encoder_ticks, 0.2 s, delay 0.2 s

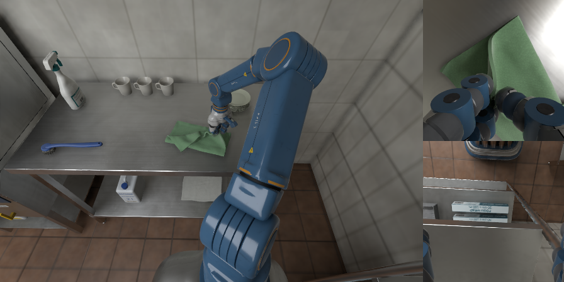R joints -42 35 -15 116 -14 41 -49, 379 11 1100, 0 0 -100, 0 100 0, 115, tips 0 -72 116, 15 70 117, -15 70 117. L joints 54 38 -56 99 47 46 -84, 2 641 996, -2 -2 -100, -72 -70 2, 0, tips 0 13 117, 15 -9 120, -16 -6 119. Torso joints 308. Camera -20 75 1635, -1 62 -79, 100 1 0
1572,2445,1883,3363,1888,2517,1486,115,0,-72,116,15,70,117,-15,70,117,2660,2475,1414,3175,2581,2570,1094,0,0,13,117,15,-9,120,-16,-6,119,308

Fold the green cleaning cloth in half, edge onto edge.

1572,2445,1883,3363,1888,2517,1486,115,0,-72,116,15,70,117,-15,70,117,2675,2490,1447,3145,2587,2562,1053,0,0,12,116,15,-8,119,-15,-9,120,308
